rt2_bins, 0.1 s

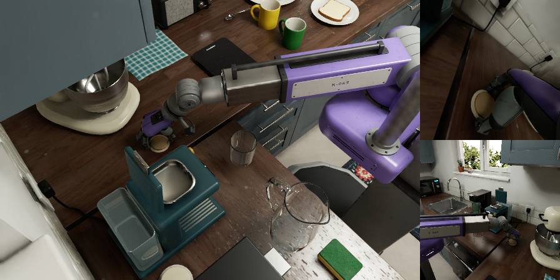R 426 607 17, 8 -4 -100, 42 91 0, 60, tips 16 4 122, 24 81 123, 6 79 123, -8 31 78, -18 32 70. Camera -155 865 952, 43 -35 -83, -63 -77 0

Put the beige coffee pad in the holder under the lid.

0 128 128 128 128 128 128 135 128 129 128 128 127 128 128 126 128 128 128 128 128 128 128
